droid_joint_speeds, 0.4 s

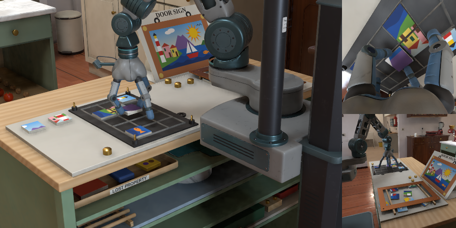R joints -5 -25 20 128 0 33 119, 493 164 853, 0 0 -100, 0 -100 0, 51, tips 0 -37 157, 97 0 156, 0 33 157, -98 0 155. Torso joints 589. Base. Camera -838 1086 1493, 72 -58 -38, -64 -77 -2

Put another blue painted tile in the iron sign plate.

[0.01, 0.00, 0.06, 0.03, 0.01, -0.09, -0.02, 0.78, 0.000, -0.005, 0.002, 0.005, 0.000, -0.001, 0.000, 0.008, 0.004, -0.002, 0.000, -0.001, 0.000, 0.000, 0.000, 0.000]
